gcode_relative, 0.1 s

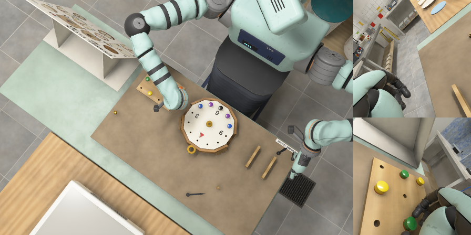R 414 -228 19, 0 0 -100, -62 -78 0, 15, tips 14 20 91, 14 59 92, 5 37 63. L 421 332 142, 0 0 -100, -94 -33 0, 24, tips 14 -14 90, 13 -65 92, 5 -36 62. Base. Camera 753 43 1289, -21 -13 -97, -57 82 1

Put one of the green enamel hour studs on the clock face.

T1 G91 G1 X0.0 Y0.0 Z0.0 A0.0 B0.0 C0.0 S12.3
T1 M100 (thumb) 0.1 3.1 0.0
T1 M100 (index) 0.1 -3.1 0.0
T2 G91 G1 X0.0 Y0.0 Z0.0 A0.0 B0.0 C0.0 S25.0
